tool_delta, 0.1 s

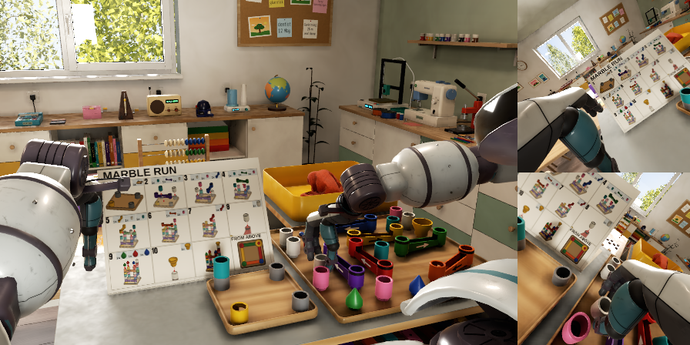R 162 553 1070, 0 100 0, -42 0 91, 45, tips 22 25 153, 33 91 155, 9 91 154. L -328 399 853, -5 98 20, 24 21 -95, 119, tips 22 14 152, 30 -130 154, 6 -130 154. Camera 604, 0 29 96, 100 -1 0

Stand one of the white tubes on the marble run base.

R500500504500500501499t500500500i500500500m500500500 L500500500
